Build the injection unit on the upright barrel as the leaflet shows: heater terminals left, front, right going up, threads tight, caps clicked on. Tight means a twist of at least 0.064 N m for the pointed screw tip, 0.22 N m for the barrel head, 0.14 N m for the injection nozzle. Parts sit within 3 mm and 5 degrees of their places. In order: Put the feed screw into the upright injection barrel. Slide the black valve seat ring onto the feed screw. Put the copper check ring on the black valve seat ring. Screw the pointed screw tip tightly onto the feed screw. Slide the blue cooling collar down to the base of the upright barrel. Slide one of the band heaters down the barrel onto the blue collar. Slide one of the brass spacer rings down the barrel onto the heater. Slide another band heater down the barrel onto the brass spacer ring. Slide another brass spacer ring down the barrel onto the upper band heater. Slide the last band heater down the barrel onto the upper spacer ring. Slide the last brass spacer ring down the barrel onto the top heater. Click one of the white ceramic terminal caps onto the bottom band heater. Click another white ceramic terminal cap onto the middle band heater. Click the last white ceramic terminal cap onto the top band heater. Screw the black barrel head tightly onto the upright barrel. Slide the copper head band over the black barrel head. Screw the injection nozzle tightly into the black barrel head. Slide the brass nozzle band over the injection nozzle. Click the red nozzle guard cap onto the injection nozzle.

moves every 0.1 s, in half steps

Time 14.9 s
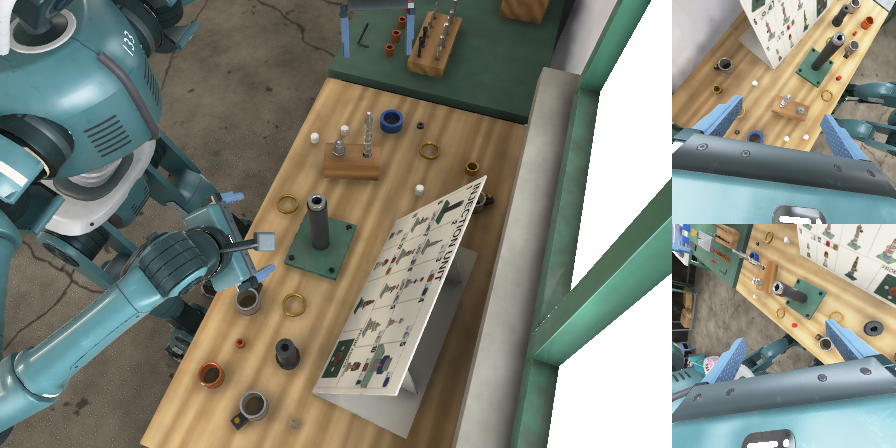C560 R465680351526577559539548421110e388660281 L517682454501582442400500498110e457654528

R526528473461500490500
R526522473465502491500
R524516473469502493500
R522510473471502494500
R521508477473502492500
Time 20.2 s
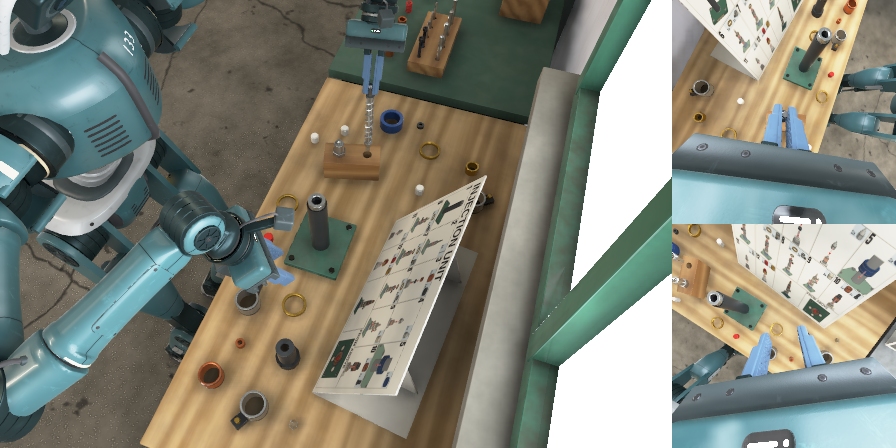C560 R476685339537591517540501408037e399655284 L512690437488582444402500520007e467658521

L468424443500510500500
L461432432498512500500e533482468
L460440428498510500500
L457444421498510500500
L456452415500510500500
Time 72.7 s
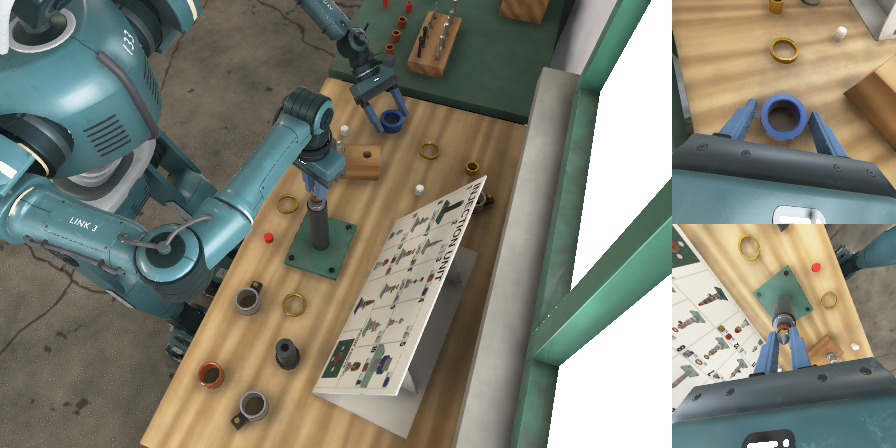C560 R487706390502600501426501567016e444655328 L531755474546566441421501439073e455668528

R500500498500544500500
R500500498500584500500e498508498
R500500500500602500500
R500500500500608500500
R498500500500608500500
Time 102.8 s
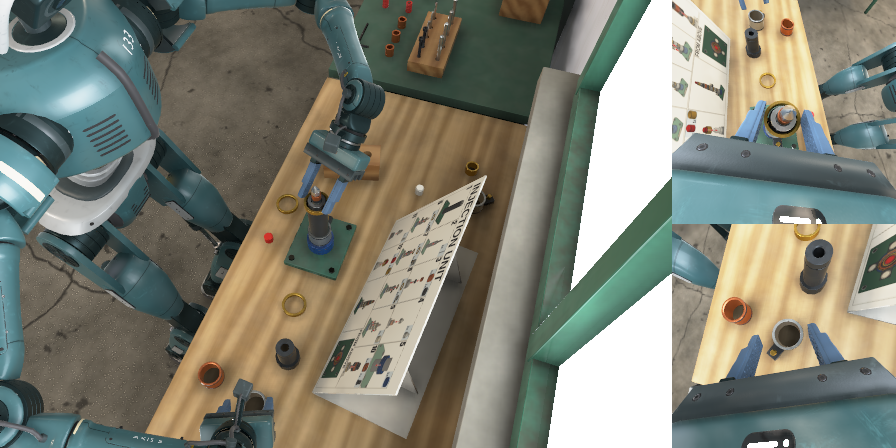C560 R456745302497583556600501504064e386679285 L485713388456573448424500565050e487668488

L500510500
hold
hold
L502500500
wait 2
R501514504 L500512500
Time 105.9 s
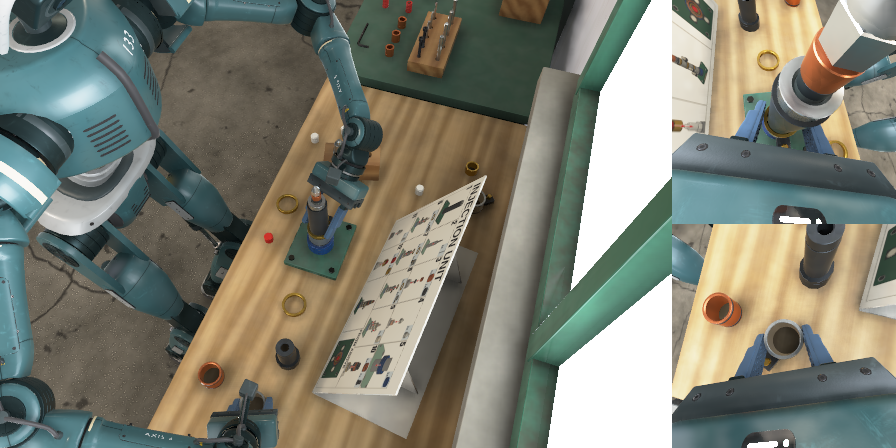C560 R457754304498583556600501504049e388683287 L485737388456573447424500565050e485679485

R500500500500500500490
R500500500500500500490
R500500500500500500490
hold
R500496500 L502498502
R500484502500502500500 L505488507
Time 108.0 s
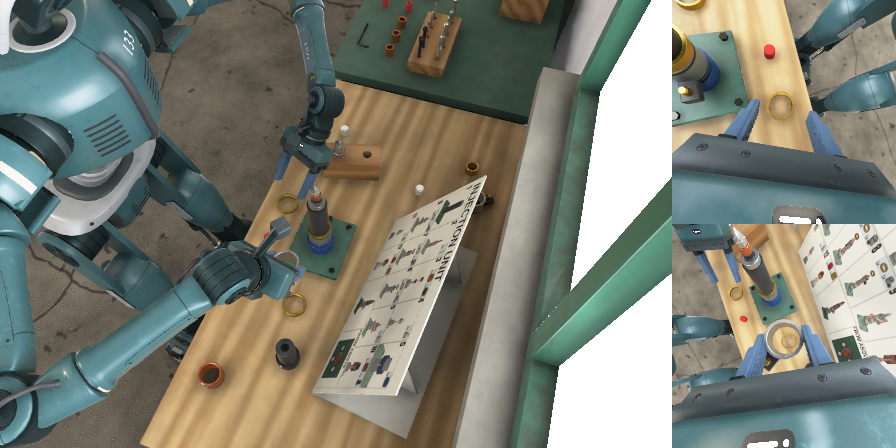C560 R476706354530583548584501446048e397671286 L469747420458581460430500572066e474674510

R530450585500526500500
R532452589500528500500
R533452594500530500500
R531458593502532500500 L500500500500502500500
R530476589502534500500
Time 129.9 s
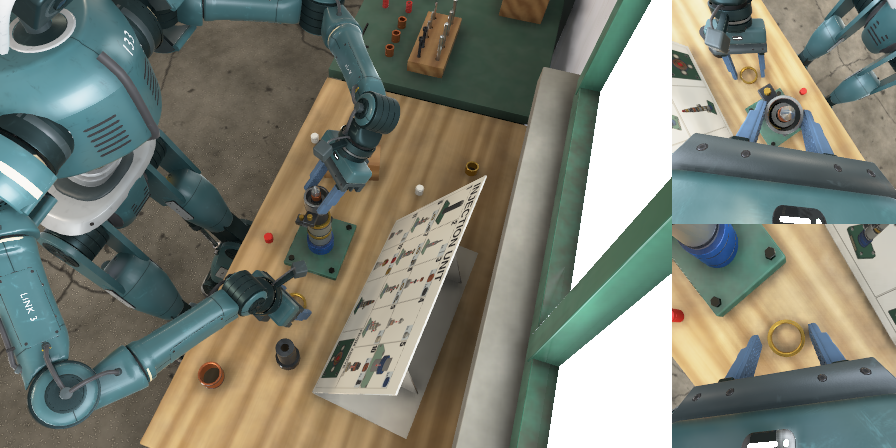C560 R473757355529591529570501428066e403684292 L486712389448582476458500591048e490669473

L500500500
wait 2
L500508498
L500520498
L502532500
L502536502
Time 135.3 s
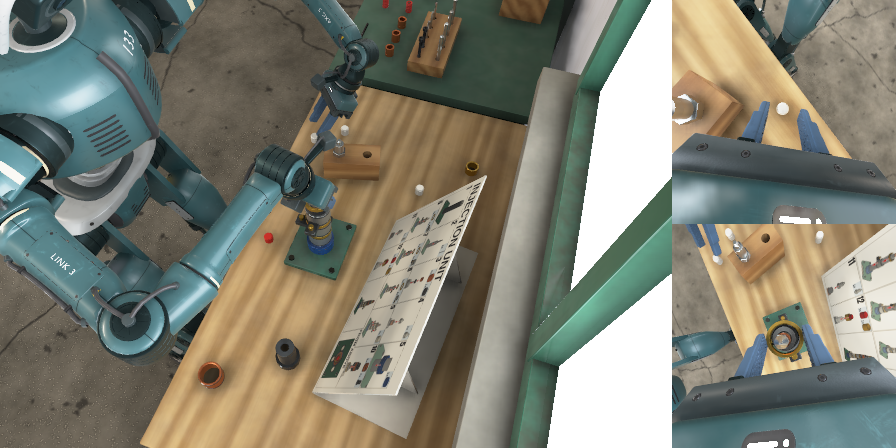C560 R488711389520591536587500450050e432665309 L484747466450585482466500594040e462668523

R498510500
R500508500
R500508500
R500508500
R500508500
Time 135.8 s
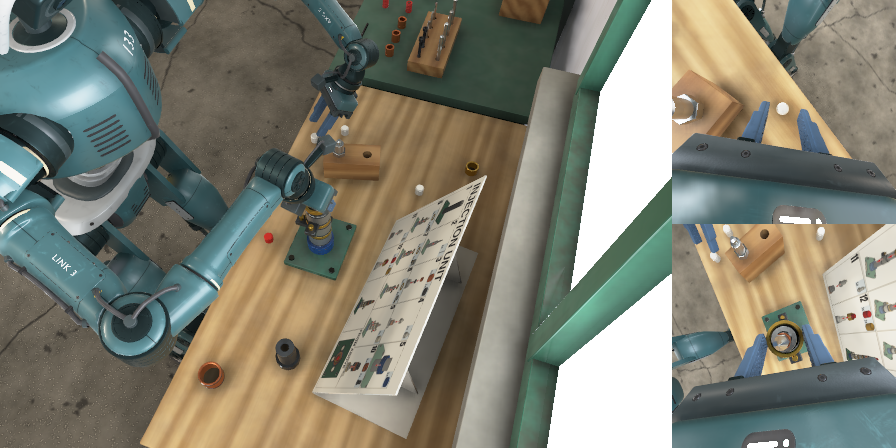C560 R487714389520591536587500450050e432667309 L484747466450585482466500594040e462668523

R500506500
R500506500
R500508500
R500510500
R500508500
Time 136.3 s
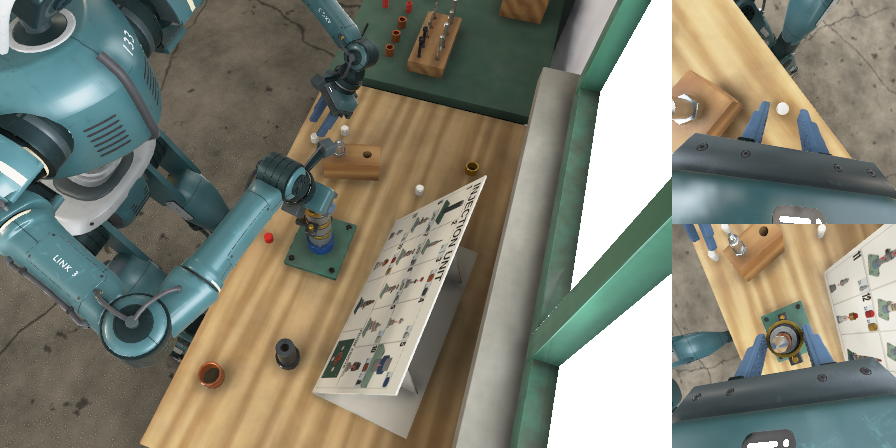C560 R487716389520591536587500450050e432668309 L484747466450585482466500594040e462668523

hold
hold
R500502500500500500514
R500502500500500500510
hold
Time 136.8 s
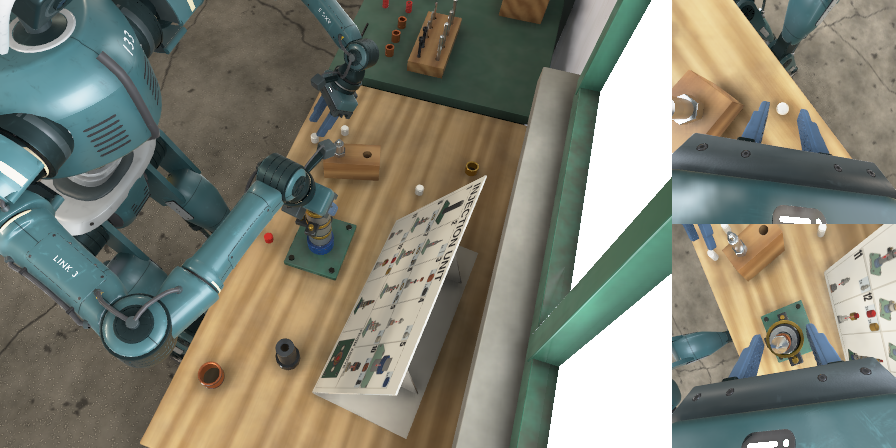C560 R487717389520591536587501450060e432668309 L484747466450585482466500594040e462668523

hold
R498492498 L498506500
R495482491 L494518497
R494466485500498500500 L490532497
R491450480498496502500 L488540496
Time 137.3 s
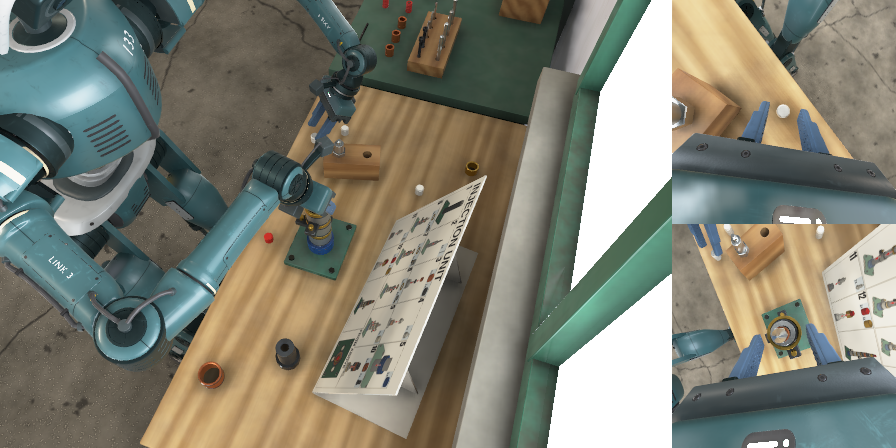C560 R487713388520591536587500451060e431666307 L482751465450585482466500594040e463670522

R486456460493490505500 L490534497
R478474430487482506500 L497522495
R473500409485478508500 L498508498
R471516403483476508500
R469528403483478508500 L500500500
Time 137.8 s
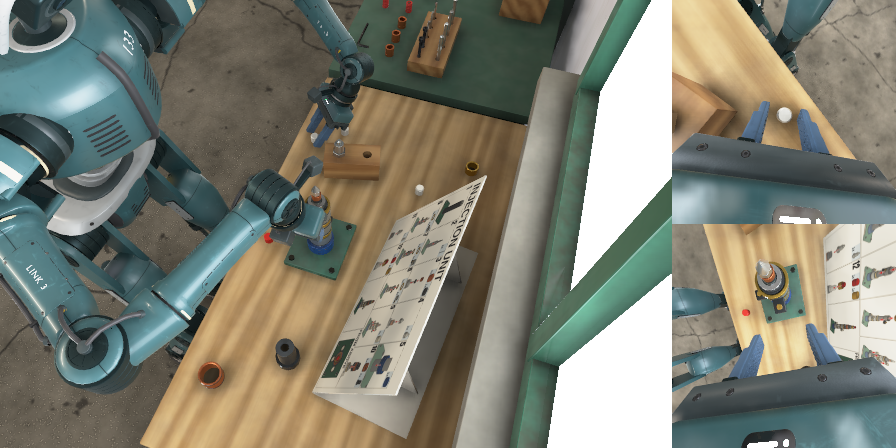C560 R481708369510596528594500465060e424661299 L481756465450585482466500594040e463672521

R468532398483478506500
R471536395485480504500
R476536398485480504500
R478538400483482504500
R476538400483482504500
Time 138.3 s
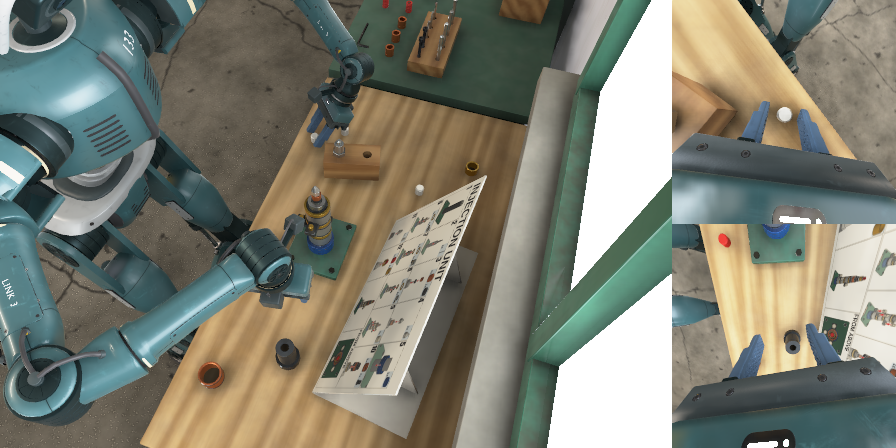C560 R474718342502599515599500483060e411662290 L481756465450585482466500594040e463672521

R474540399486482502500
R474540399486482502500e453498477
R477536410486482500500e460496482 Le507494497
R481530421488484500500
R483524437490488501500
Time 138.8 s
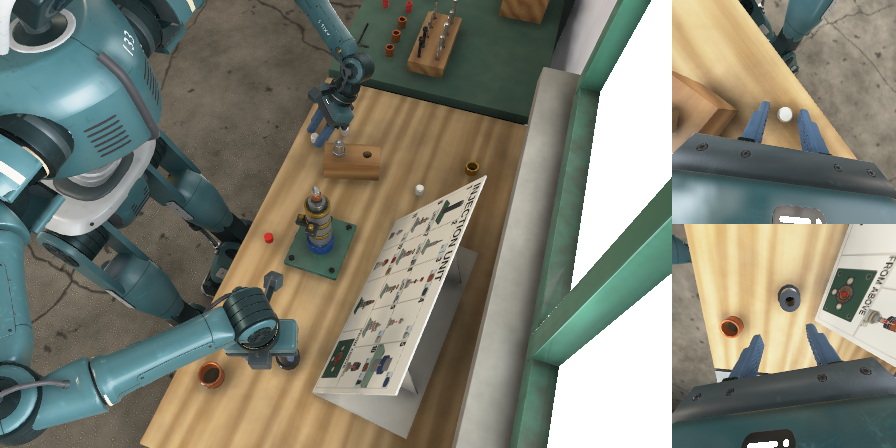C560 R467728316499600502600501500060e399662285 L481756464450585482466500594040e464671521

R485516451492492501500
R490510470
R494504483498498500500
R499502492498498500500
hold
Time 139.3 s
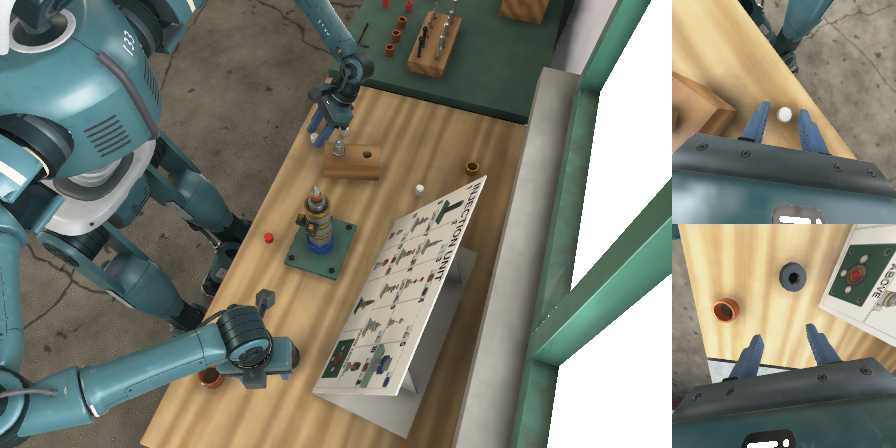C560 R465730310499600499600501504060e395662283 L481756464450585482466500594040e464671521

hold
hold
L500500500500500500460
hold
hold
hold
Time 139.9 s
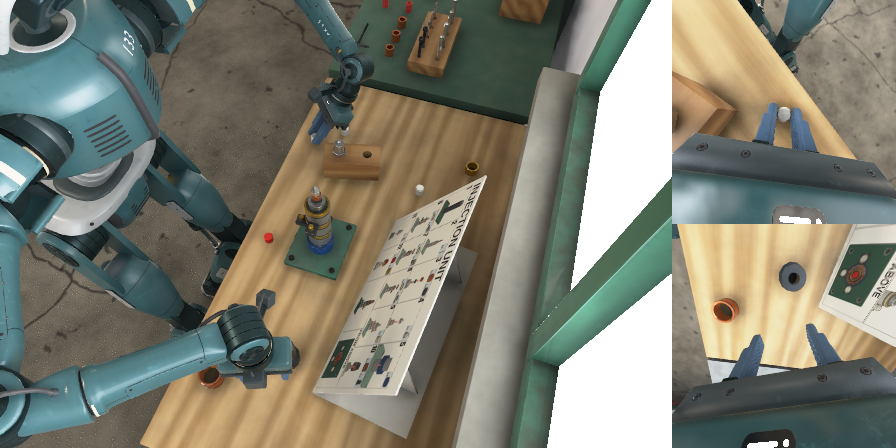C560 R465730310499600498600501504060e396662284 L481756465450585482466500594019e464671521

hold
hold
L500494500
L500482500
L503464490500494500500
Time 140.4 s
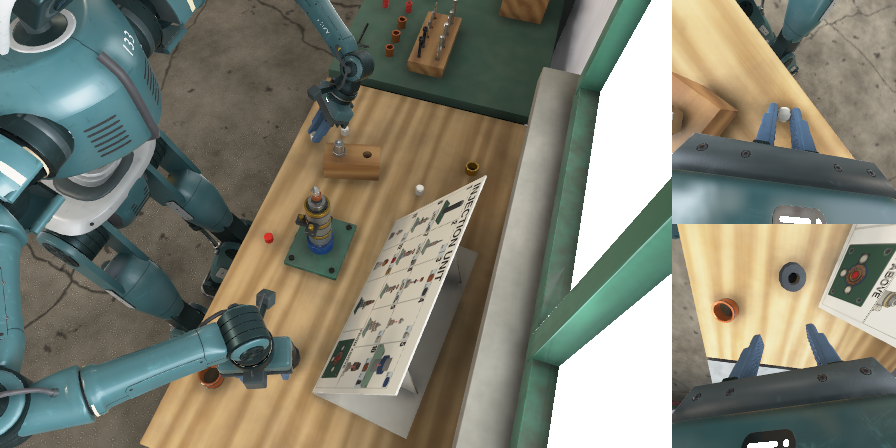C560 R465730310499600498600501504060e396662284 L481754464450585482466500594019e463670522

L505446477500486500500
L508432457500480502500
L510426441500474502500
L514430429500472500500
L517438422500470500500
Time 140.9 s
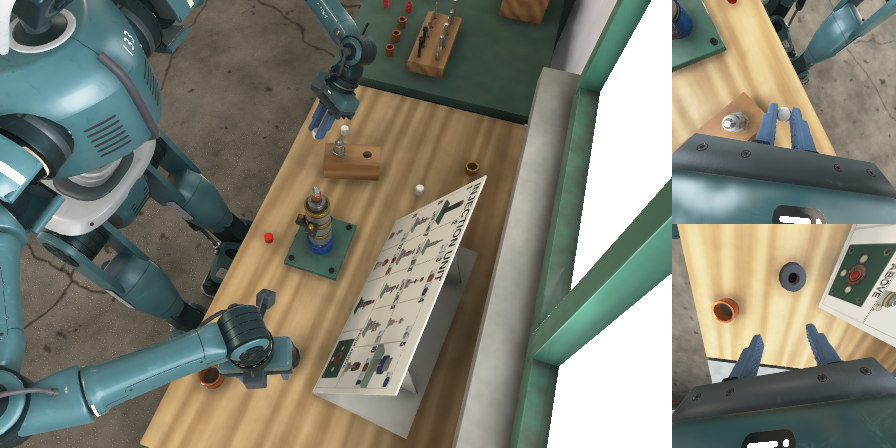C560 R465730310499600498600501504060e396662284 L484736450455585472446500584019e464666522

L518450416500468500500
L518460406500466500500
L517470397498464500500
L517486395498464500500
L519500396500464500500e539514451
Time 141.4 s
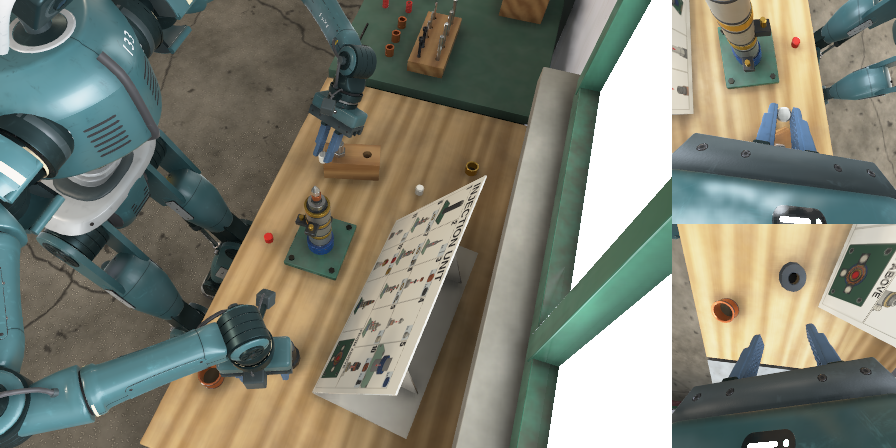C560 R465730310499600498600501504060e396662284 L488728424466585459423500563019e472669514

L517514395500464500500e540516443
L515524407498466500500
L511530425498470500500
L507532449500476500500
L504532470500484498500
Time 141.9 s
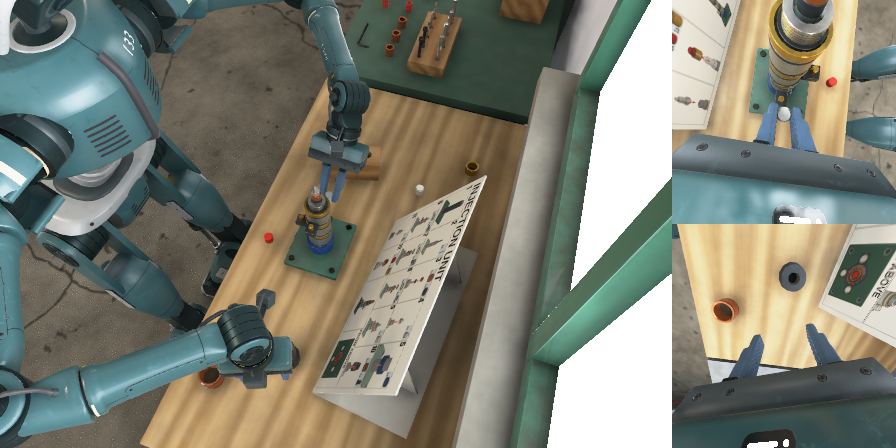C560 R465730310499600498600501504060e396662284 L491735404478585451409499541019e479674501

L502526486500490498500
L501518494500494500500
L500510498
hold
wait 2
L500502498
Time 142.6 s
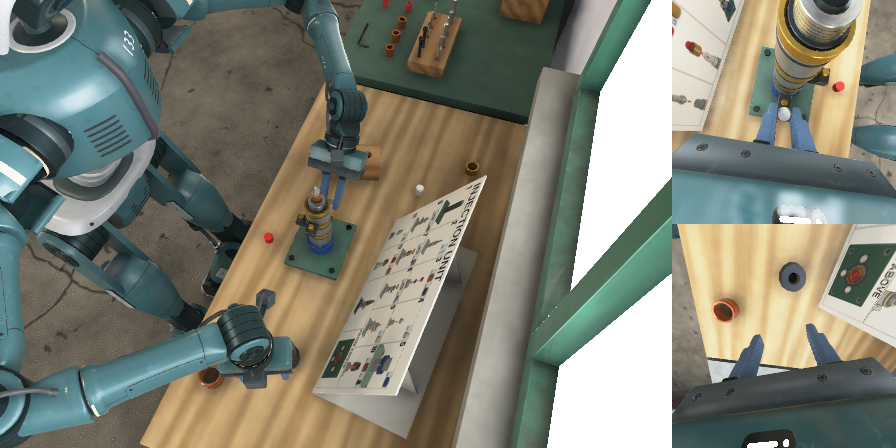C560 R465730310499600498600501504060e396662284 L491738403480585451407500538019e480676499

L499502496
L495502491
L493502489
L494502487
L497502490
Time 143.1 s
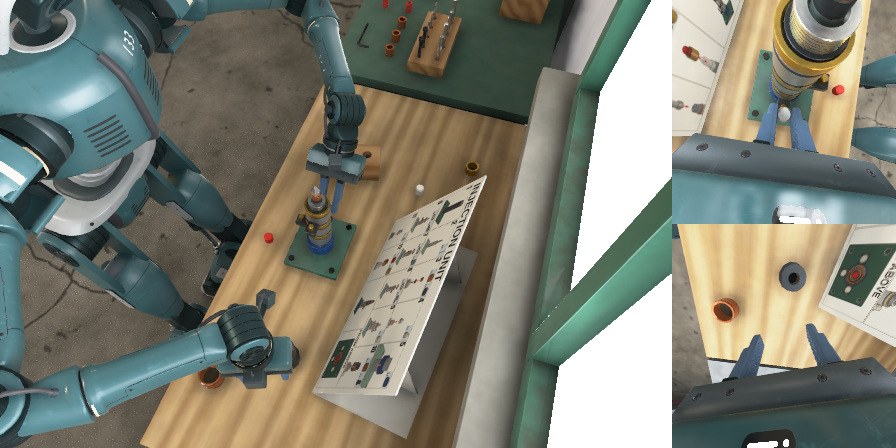C560 R465730310499600498600501504060e396662283 L490738401480585451407500538019e480677497

L497502490
L495502489
L495504491
L498508498
L500510500
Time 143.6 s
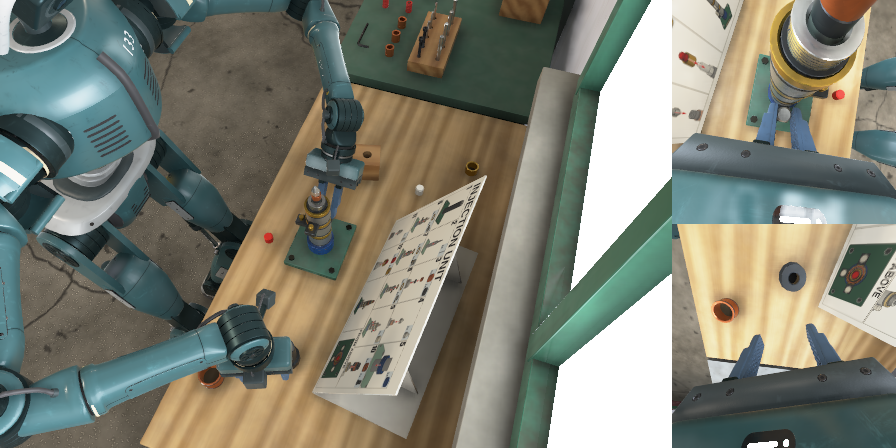C560 R465730310499600498600501504060e396662283 L489740398480585451407500538019e481678496

L500508502
L500506500
L500506500
L500508500
L500510500
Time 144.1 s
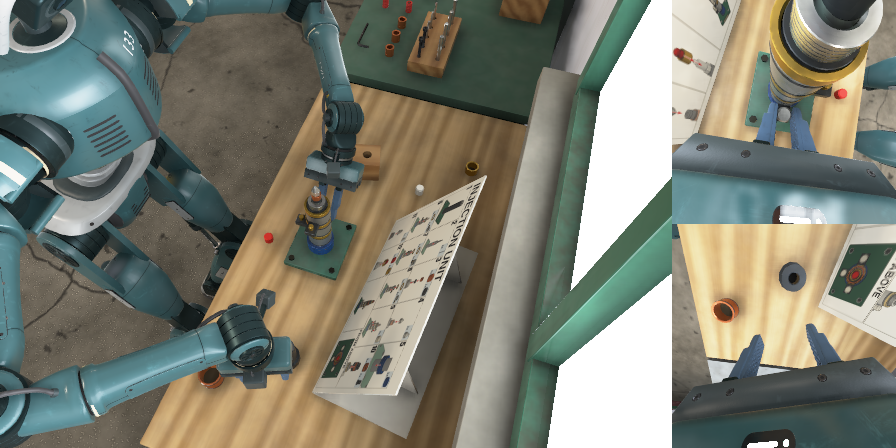C560 R465730310499600498600501504060e396662284 L489742398480585451407500538019e481679495

L500510500
L500510500
L500508500
L500508500
hold
L500500500
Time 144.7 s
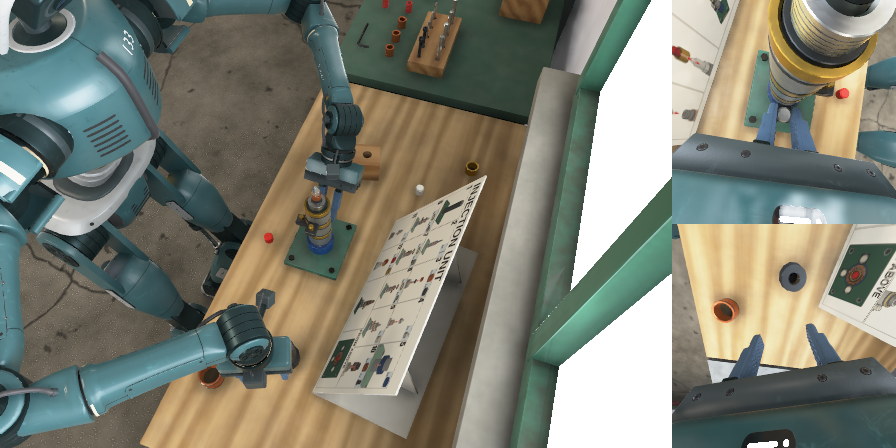C560 R465730310499600498600501504060e396662284 L489743398480584451407500538019e481679495

hold
hold
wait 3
L500500500500500500521
hold
hold
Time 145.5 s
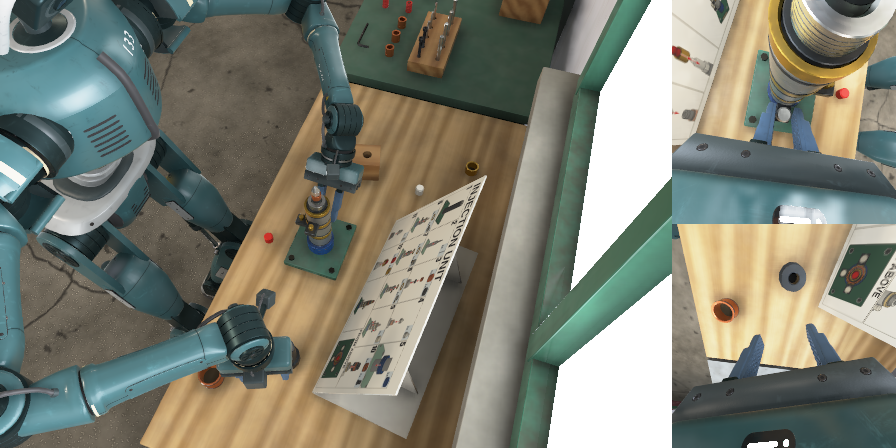C560 R465730310499600498600501504060e396662284 L489743398480585451407500538027e481679495

hold
hold
hold
L502498502
L503488508
L508476515500498500500
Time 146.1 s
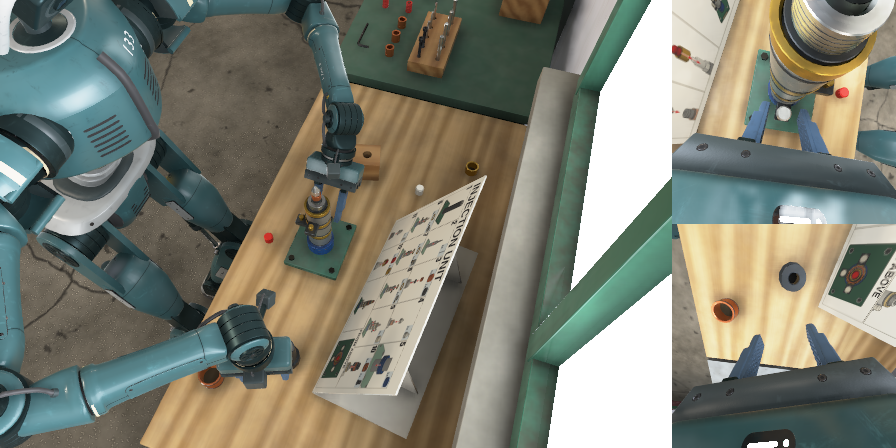C560 R465730310499600498600501504060e396662284 L489742399480585451407500538040e480679496

L515466520502494498500
L528468528506488499500
L557484538510478497500
L583500544513472496500
L596512546515470496500
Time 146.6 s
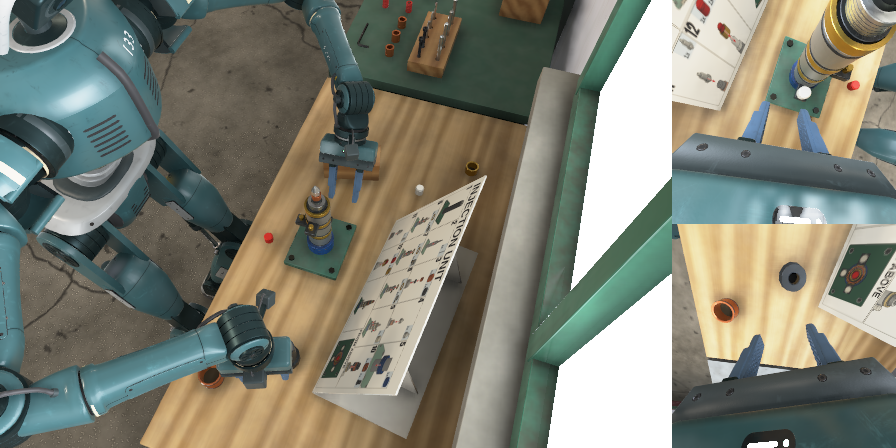C560 R465730310499600498600501504060e396662284 L501736407489588454403500524040e480674501

L601516543514470498500
L601520543514470498500
L599522544514470500500
L592526546514472500500
L591530543514472500500
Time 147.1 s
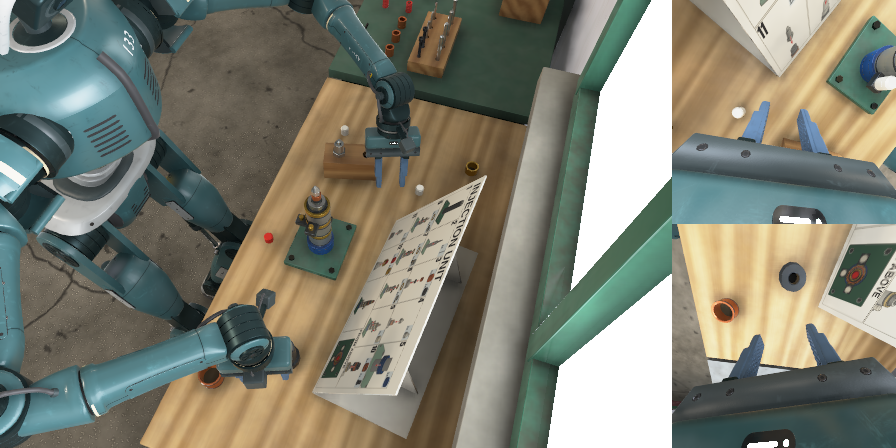C560 R465730310499600498600501504060e396662284 L527742419500593464400499497040e482674496

L580530536514474500500
L565524527512476500500
L542518516508482499500
L527514512506488499500
L511508506504492501500
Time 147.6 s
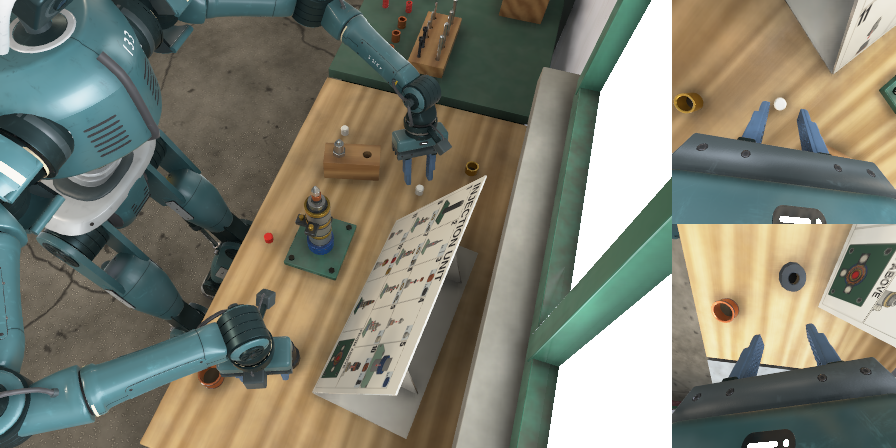C560 R465730310499600498600501504060e396662284 L542748425505596474402499478040e485675487

L506504503
hold
L500502500
hold
hold
L498514500
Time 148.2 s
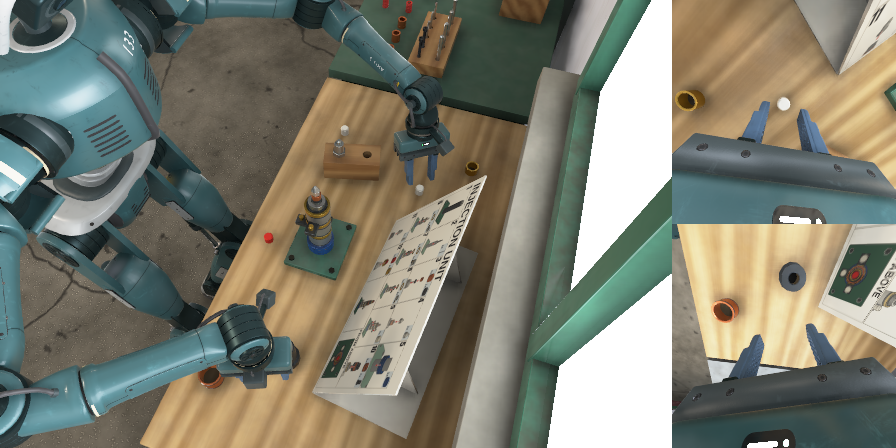C560 R465730310499600498600501504060e396662284 L543748425505597474403499476040e485676487

L498528498
L500536498
L504534499
L502526498
L503514496
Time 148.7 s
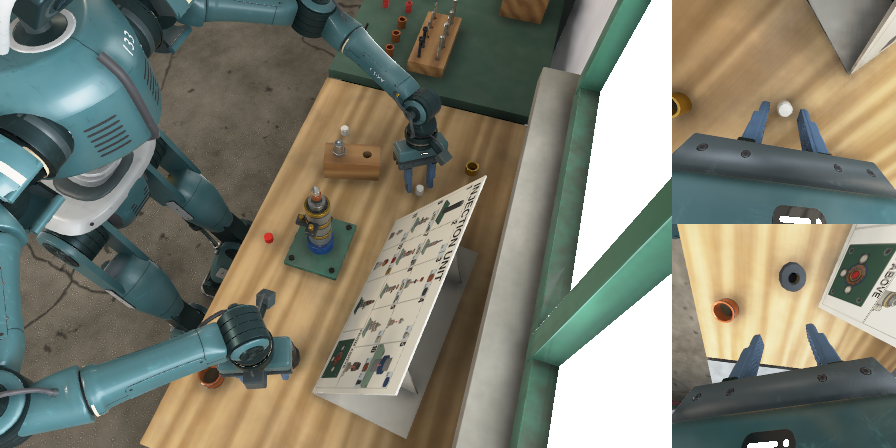C560 R465730310499600498600501504060e396662284 L543756425505597474403499476040e485679484

L500506498
hold
hold
hold
L500500500500500500460
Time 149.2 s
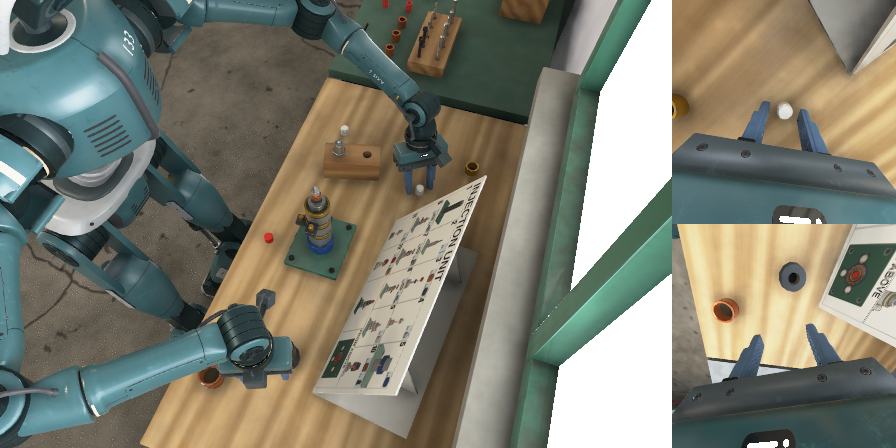C560 R465730310499600498600501504060e396662284 L543757425506597474403499476038e485680483

hold
hold
hold
hold
hold
L500492502
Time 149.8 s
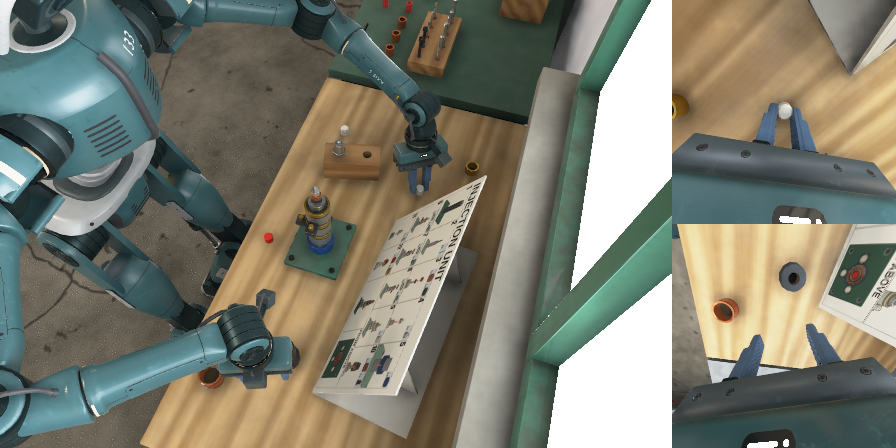C560 R465730310499600498600501504060e396662284 L543757425506596474403499476019e485680483

L500478502500498500500
L494456501500496500500
L482436497500492500500
L467422489500490500500e498456540
L452412479500488500500
